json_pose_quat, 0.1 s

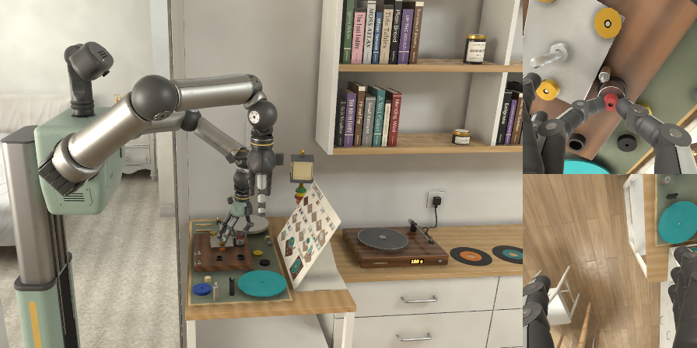R 571 -199 453, 0 0 -100, 0 100 0, 126, tips 0 -75 145, 23 74 147, 0 74 147, -23 74 147. L 512 354 88, -5 -3 -100, 88 48 -6, 9, tips 0 15 144, 23 -77 145, 0 -12 146, -23 -78 146. Base. Camera 519 -1475 954, 4 95 -32, 100 -3 2
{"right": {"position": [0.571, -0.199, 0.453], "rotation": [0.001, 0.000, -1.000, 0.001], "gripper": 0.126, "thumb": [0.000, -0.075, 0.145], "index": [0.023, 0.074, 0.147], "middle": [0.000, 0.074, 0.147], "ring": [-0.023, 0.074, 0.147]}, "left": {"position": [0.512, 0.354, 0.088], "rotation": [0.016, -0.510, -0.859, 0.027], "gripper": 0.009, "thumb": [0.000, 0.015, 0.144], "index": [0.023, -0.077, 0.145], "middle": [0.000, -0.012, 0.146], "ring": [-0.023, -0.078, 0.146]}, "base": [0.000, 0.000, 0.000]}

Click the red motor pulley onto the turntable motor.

{"left": {"gripper": 0.000, "thumb": [0.000, 0.002, 0.139], "index": [0.023, -0.078, 0.145], "middle": [0.000, 0.010, 0.135], "ring": [-0.023, -0.077, 0.145]}}
